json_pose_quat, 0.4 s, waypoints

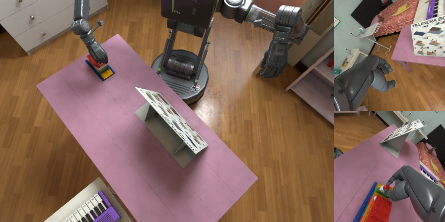R 417 -366 113, 0 0 -100, 50 87 0, 4, tips 15 33 124, 16 58 126, 6 45 63, -11 43 57, -22 42 52. L 390 428 408, 0 0 -100, -97 -25 0, 26, tips 15 -26 124, 21 -67 126, 4 -67 125, -12 -68 122, -28 -70 109. Base. Camera 1014 186 1223, -35 -10 -93, -32 95 3
{"right": {"position": [0.417, -0.366, 0.113], "rotation": [0.000, -0.259, -0.966, -0.002], "gripper": 0.004, "thumb": [0.015, 0.033, 0.124], "index": [0.016, 0.058, 0.126], "middle": [0.006, 0.045, 0.063], "ring": [-0.011, 0.043, 0.057], "little": [-0.022, 0.042, 0.052]}, "left": {"position": [0.390, 0.428, 0.408], "rotation": [0.002, 0.790, -0.613, 0.001], "gripper": 0.026, "thumb": [0.015, -0.026, 0.124], "index": [0.021, -0.067, 0.126], "middle": [0.004, -0.067, 0.125], "ring": [-0.012, -0.068, 0.122], "little": [-0.028, -0.070, 0.109]}, "base": [0.000, 0.000, 0.000]}

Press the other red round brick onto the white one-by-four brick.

{"right": {"position": [0.416, -0.366, 0.110], "gripper": 0.000, "thumb": [0.016, 0.044, 0.121], "index": [0.018, 0.047, 0.122], "little": [-0.021, 0.042, 0.052]}, "left": {"ring": [-0.012, -0.069, 0.122]}}
